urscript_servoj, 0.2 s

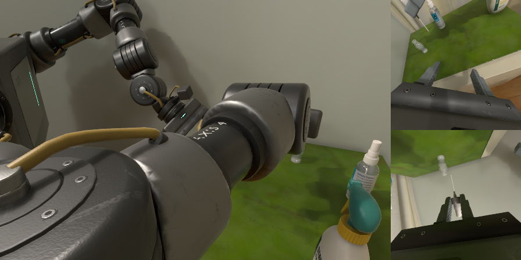R joints 110 68 -107 106 -20 6 96, 646 -320 755, 71 60 -36, -64 77 0, 20. L joints 118 -17 -112 96 -38 -27 -58, 514 -240 668, 57 -57 -59, -82 -32 -48, 74. Torso joints 320. Camera 263 -685 964, 37 82 -44, 91 -41 1
servoj([1.9233, 1.1823, -1.8697, 1.8453, -0.3568, 0.1008, 1.6763]) # right
rq_move(208) # right
servoj([2.0667, -0.2934, -1.9601, 1.6745, -0.6587, -0.4648, -1.0038]) # left
rq_move(84) # left
set_torso([0.320])

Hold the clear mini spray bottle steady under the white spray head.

rq_move(217) # right
servoj([2.0369, -0.3073, -1.9569, 1.6177, -0.6910, -0.5445, -0.9047]) # left
